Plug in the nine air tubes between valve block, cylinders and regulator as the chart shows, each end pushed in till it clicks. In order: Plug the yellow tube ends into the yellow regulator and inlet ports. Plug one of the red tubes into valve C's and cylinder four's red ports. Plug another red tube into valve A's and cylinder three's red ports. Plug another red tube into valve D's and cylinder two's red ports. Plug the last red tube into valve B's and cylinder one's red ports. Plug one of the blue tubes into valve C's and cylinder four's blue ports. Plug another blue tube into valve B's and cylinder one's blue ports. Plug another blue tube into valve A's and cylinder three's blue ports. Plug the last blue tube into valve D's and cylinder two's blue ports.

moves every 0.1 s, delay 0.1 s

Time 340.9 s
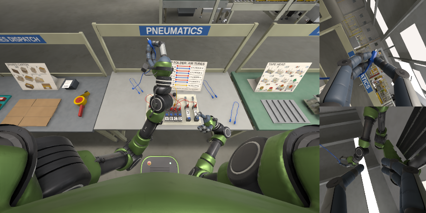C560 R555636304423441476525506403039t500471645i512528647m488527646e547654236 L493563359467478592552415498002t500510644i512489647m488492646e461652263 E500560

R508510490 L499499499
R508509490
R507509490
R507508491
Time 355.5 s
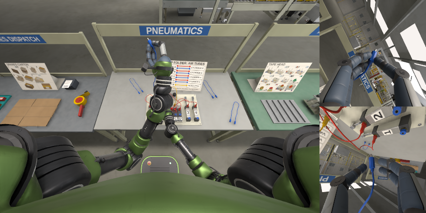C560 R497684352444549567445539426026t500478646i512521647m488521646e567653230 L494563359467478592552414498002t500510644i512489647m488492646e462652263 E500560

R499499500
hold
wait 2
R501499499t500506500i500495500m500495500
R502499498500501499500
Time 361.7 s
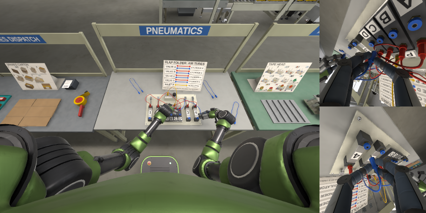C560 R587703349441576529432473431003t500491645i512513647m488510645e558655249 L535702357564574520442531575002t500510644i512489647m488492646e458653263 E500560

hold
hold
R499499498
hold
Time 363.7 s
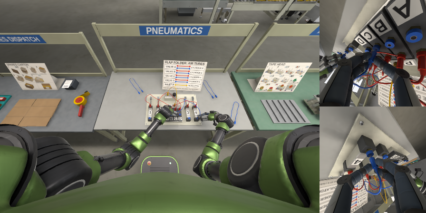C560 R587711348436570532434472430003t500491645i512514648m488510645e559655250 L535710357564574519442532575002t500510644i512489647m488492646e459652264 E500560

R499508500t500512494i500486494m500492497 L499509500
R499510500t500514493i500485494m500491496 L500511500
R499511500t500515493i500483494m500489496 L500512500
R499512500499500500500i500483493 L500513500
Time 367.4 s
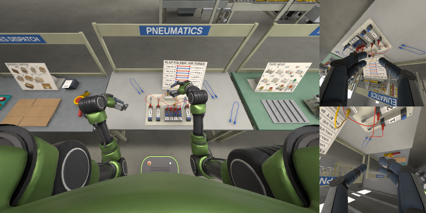C560 R517643369434563541457514411027t500477645i512522646m488521647e555655257 L439647342547582532431512572027t500522645i512479646m488478647e445655249 E500560

R446533517490494500500 L452500533506499506500
R458529513491496499500 L463502528504499504500
R475519507494498499500 L478502517
hold
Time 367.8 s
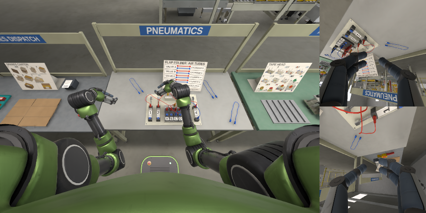C560 R496653375431566528465503406027t500477645i512522646m488521647e550653267 L421647353541583539430502571027t500522645i512479646m488478647e440654258 E500560

R499502499
hold
hold
hold
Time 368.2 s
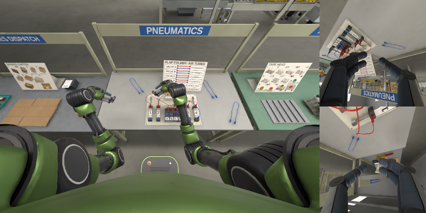C560 R493655376431568526465501406027t500477645i512522646m488521647e549652268 L418647355540583540429500571027t500522645i512479646m488478647e439654259 E500560

hold
R502500500 L501499500
R503500500 L502499500
R503500500
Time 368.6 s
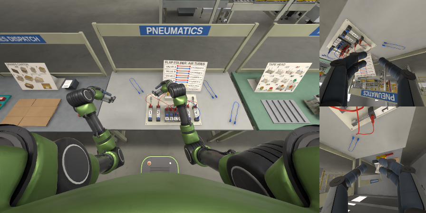C560 R493656376431568526465501406027t500477645i512522646m488521647e549652268 L419647355540583540429500571027t500522645i512479646m488478647e439654259 E500560

hold
hold
hold
hold
B503500500
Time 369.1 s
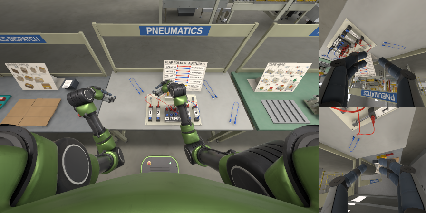C560 R494656376431568526465501406027t500477645i512522646m488521647e549652269 L419647356540583540429500571027t500522645i512479646m488478647e439654260 E500560

B511500500
B521500500
B530499500
B537499500
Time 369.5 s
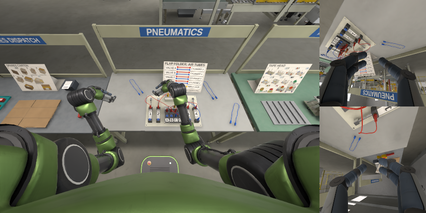C560 R494655377431567527465502406027t500477645i512522646m488521647e549652270 L419647357540582540429500571027t500522645i512479646m488478647e439654261 E500560

B544499500
B550499500
B554499500
B556499500
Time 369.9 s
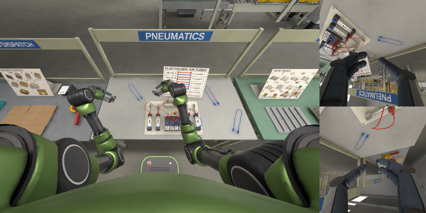C560 R494656377431568526465501406027t500477645i512522646m488521647e549652266 L419647356540583540429500571027t500522645i512479646m488478647e439654257 E500560

B557499500
B556499500
B554500500
B550500500
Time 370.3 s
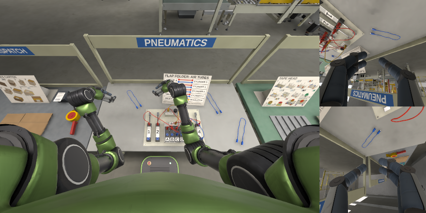C560 R494656376431568526465501406027t500477645i512522646m488521647e549652265 L419647355540583540429500571027t500522645i512479646m488478647e439654256 E500560

L500499497 B544499500
B537499500
B529499500
B520500500
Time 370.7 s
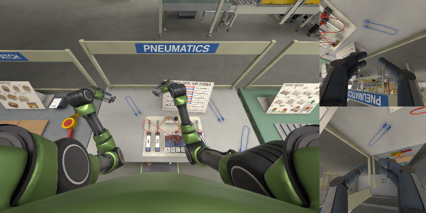C560 R494656375431568526465501406027t500477645i512522646m488521647e549652265 L419648355540583539429500571027t500522645i512479646m488478647e439654256 E500560

B511500500
hold
hold
hold
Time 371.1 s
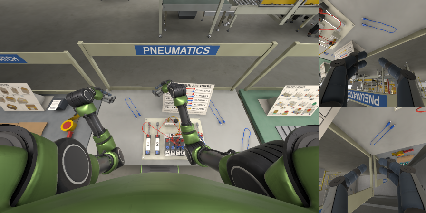C560 R494656375431568526465501406027t500477645i512522646m488521647e549652267 L419647355540583540429500571027t500522645i512479646m488478647e439654258 E500560

hold
hold
hold
hold
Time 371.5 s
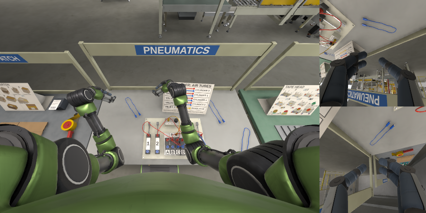C560 R494656376431568526465501406027t500477645i512522646m488521647e549652269 L419647356540583540429500571027t500522645i512479646m488478647e439654260 E500560

hold
hold
R501500498 L505511498495496496500
R501502500 L510524500490491492500
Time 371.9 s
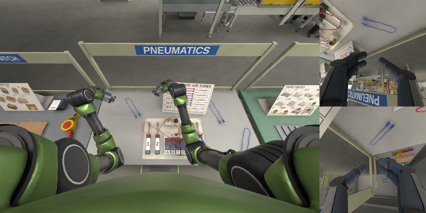C560 R494656376431568526465501406027t500477645i512522646m488521647e549652269 L419647355540583540429500570027t500522645i512479646m488478647e439654259 E500560

R502503501 L516539501484485487500
R502503501 L519546501480479484500
R502503500 L520549500478473485500
R502504499 L520549500478470487500
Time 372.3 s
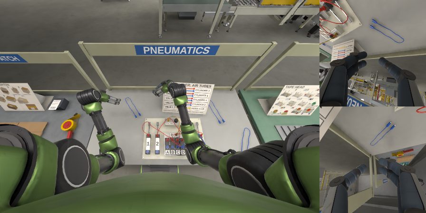C560 R494657377431568526465501406027t500477645i512522646m488521647e549652269 L424661356547583532419525553027t500522645i512479646m488478647e440654259 E500560

R502504498 L521548499478468491500
R502504499501500501500 L521547499479467495500
R501504499 L521547499479466500500
R502505500 L521549500480465504500
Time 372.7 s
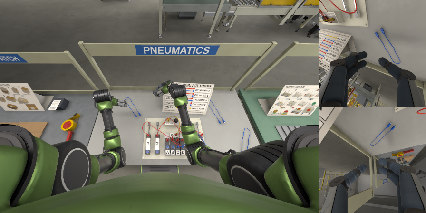C560 R494659377431567527465501406027t500477645i512522646m488521647e550652268 L431678356544585527410543510027t500522645i512479646m488478647e442654260 E500560

R502504500 L522552501481466509500
R502504500 L523554501482467514500
R501504499 L524557501482472520500
R501504499501500500500 L523559501483477522500
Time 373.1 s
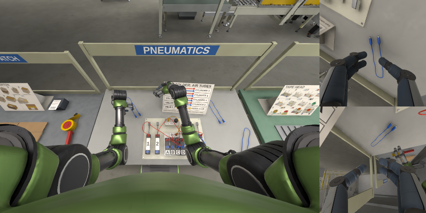C560 R495660377431567527465502406027t500477645i512522646m488521647e550652267 L438697356523595521412530464027t500522645i512479646m488478647e444653265 E500560

R501503499 L517552501484486518500
R501502500 L510541500486492512500
R501502499 L504526499490496506500
L502514499494498502500
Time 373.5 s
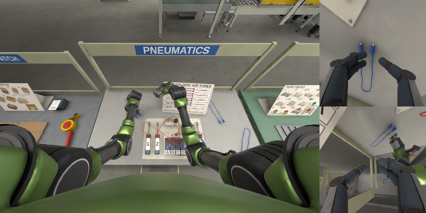C560 R495662377431567527465502406027t500477645i512522646m488521647e550653266 L443715356501600504416503446027t500522645i512479646m488478647e448650277 E500560

R500500498 L501505499
hold
hold
hold
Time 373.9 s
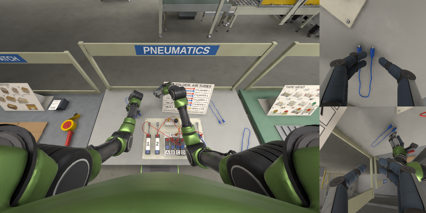C560 R495662377431567527465502406027t500477645i512522646m488521647e550653266 L443718356500600500417500445027t500522645i512479646m488478647e450648281 E500560

hold
L501512499500499500500
L502524499
L502529499500499500500
L501525499
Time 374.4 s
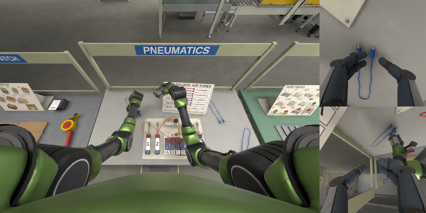C560 R495662377431567527465502406027t500477645i512522646m488521647e550653266 L444721356500600500417500444027t500522645i512479646m488478647e450648282 E500560

L500518499
L500513498t500496500i500504500m500504500
Lm500505500
Lt500495500i500505500m500505500
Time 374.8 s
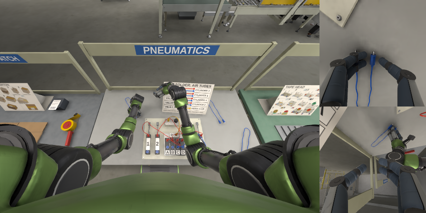C560 R495662377431567527465502406027t500477645i512522646m488521647e550653266 L444729356500600500417500444026t500522645i512479646m488479647e450647284 E500560

Lt500496500i500505500m500505500
Lt500496500i500505500m500505500
Lt500496500i500505500m500505500
Lt500496500i500505500m500505500
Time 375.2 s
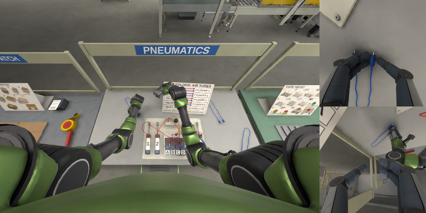C560 R495662377431567527465502406027t500477645i512522646m488521647e550653266 L444729356500600500417500444015t500517645i512485646m488485647e450647285 E500560

Lt500496500i500505500m500505500
Lt500499500i500501500m500501500
Lt500494497i500504498m500504498
Lt500487494i500509496m500509496
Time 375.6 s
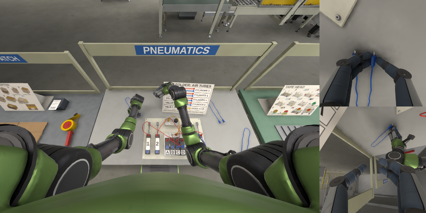C560 R495662377431567527465502406027t500477645i512522646m488521647e550653266 L444729356500600500417500444011t500515646i512488647m488488647e450647285 E500560

Lt500483492i500512494m500513494
L500499499t500485493i500512495
R497503497500499500500 L500486498501500500500t500486494i500513495
R495506495499498500500 L500471498503501500500
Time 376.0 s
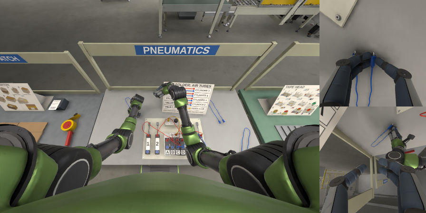C560 R495662377431567527465502406027t500477645i512522646m488521647e550653266 L444730356500600500417500444008t500513644i512488646m488488646e450647284 E500560

R492510493499497500500 L500455497509506500500
R491512492499496500500 L501445495514512500500
R490514491500495500500 L501433492515521503500
R489516491500495499500 L502423492513527506500
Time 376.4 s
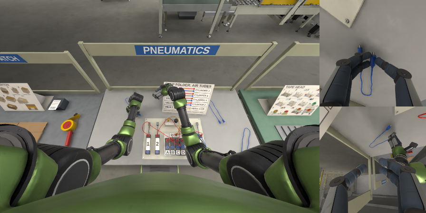C560 R493665375430567524468501405027t500477645i512522646m488521647e550653265 L444717356501600509414505449008t500513644i512488646m488488646e449650274 E500560

R487519490500494500500 L502417492509532511500
R486521490500493500500 L503415492505534514500
R485523489500492500500 L503415492500535518500
R484523488500492500500 L504415491497533521500
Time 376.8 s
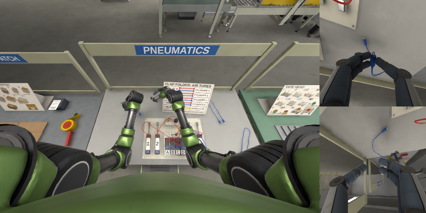C560 R488672373428567519475501403027t500477645i512522646m488521647e550653265 L445689354496597522402500482008t500513644i512488646m488488646e449654262 E500560

R484523488500492500500 L504415490495531524500
R484522488500493501500 L504415489494528525500
R484522488501493501500 L504415488493524525500
R484523488501493501500 L504417488493520524500
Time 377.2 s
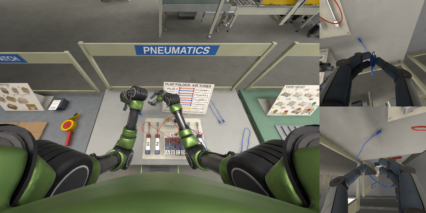C560 R483679369427567513484501401027t500477645i512522646m488521647e550653263 L445664351482596522404478517008t500513644i512488646m488488646e451653263 E500560

R484523488501493501500 L504421489495515521500
R483523489500494501500 L503427491496510518500
R483521489499494500500 L502438494498506513500
R484520490499495500500 L501448496500504509500
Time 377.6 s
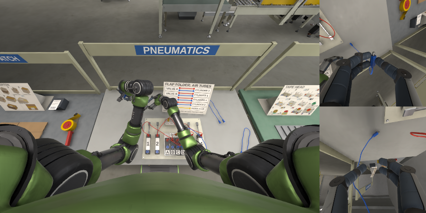C560 R476688365425566506493502400027t500477645i512522646m488521647e549653263 L446632348460589522421454541008t500513644i512488646m488488646e457651272 E500560

R486518492499496500500 L501456497503502504500
R487516493499497500500 L500459497504501502500
R488513494 L500460497
R490511495500498500500 L500460497502500500500
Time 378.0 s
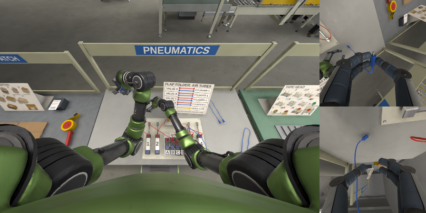C560 R471695362425566501499500400027t500477645i512522646m488521647e548653264 L446615347454585525426448543008t500513644i512488646m488488646e463647280 E500560

R492509497 L501459498
R493506498 L501460499
R495504498 L500469499
R497502499 L500481499
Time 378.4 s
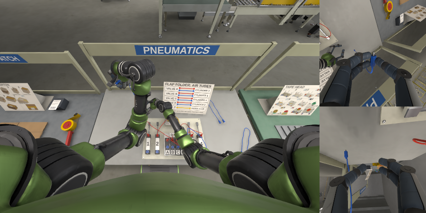C560 R468699361425566500500500400027t500477645i512522646m488521647e547653265 L446601347454585526426447542008t500513644i512488646m488488646e468641291 E500560

hold
L500497498
hold
hold
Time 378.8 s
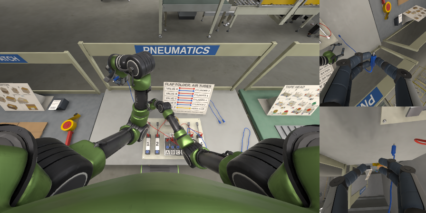C560 R467700360425566500500500400027t500477645i512522646m488521647e546653265 L446597347454585526426447542008t500513644i512488646m488488646e470638294 E500560

R500499499
Lt500487495i500514494
hold
L499499498
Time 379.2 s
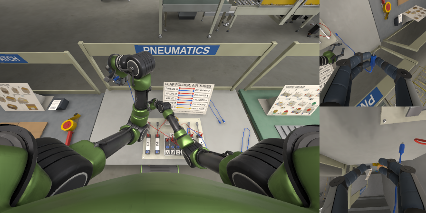C560 R467700361425566500500500400027t500477645i512522646m488521647e546653265 L446597347454585526426447542008t500513644i512488646m488488646e470638294 E500560

R499499498
hold
L500499498
hold
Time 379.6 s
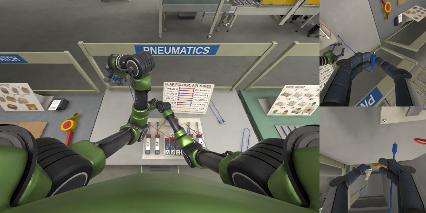C560 R467699360425566500500500400027t500477645i512522646m488521647e546653265 L446597346454585526426447542008t500513644i512489646m488488646e470638294 E500560

hold
hold
hold
hold
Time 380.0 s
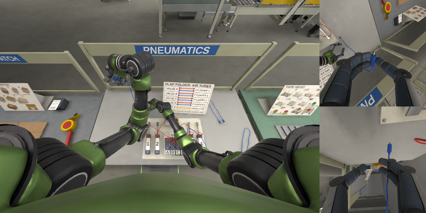C560 R467699360425566500500500400027t500477645i512522646m488521647e546653265 L446597346454585526426447542008t500513644i512489646m488488646e470638294 E500560

hold
hold
hold
hold
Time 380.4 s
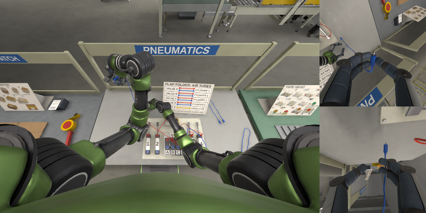C560 R467699360425566500500500400027t500477645i512522646m488521647e546653265 L446596346454585526426447542008t500513644i512489646m488488646e470638294 E500560

hold
hold
hold
hold
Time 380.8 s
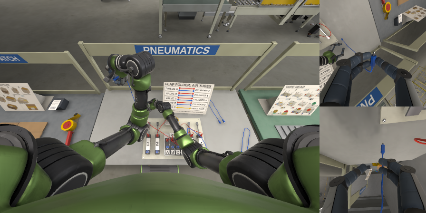C560 R467699360425566500500500400027t500477645i512522646m488521647e546653265 L446596346454585526426447542008t500513644i512489646m488488646e470638294 E500560

hold
hold
hold
hold
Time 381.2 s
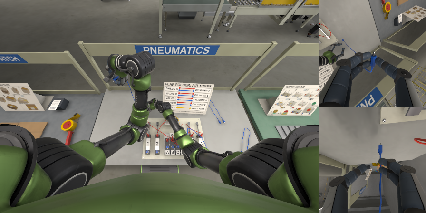C560 R467699360425566500500500400027t500477645i512522646m488521647e546653265 L446596346454585526426447542008t500513644i512489646m488488646e470638294 E500560

hold
hold
hold
hold
